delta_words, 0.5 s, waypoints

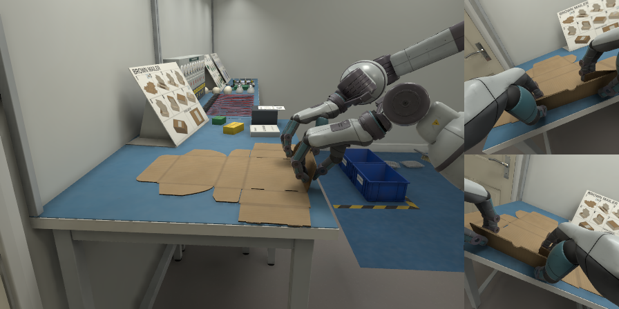R 201 296 871, -21 95 -22, -98 -20 8, 34, tips 21 35 153, 30 94 155, 6 83 154. L 193 293 711, -19 95 26, 98 21 -6, 2, tips 23 -51 150, 30 -74 153, 6 -73 153. Base. Camera 332, 0 32 95, 100 0 0

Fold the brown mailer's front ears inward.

R right 2 down 2 near 4 tipaway 0 close 14t501511498i500493499m500495499 L right 1 down 6 tipaway 0 close 2t501486494i500514495m500505498 B500500500
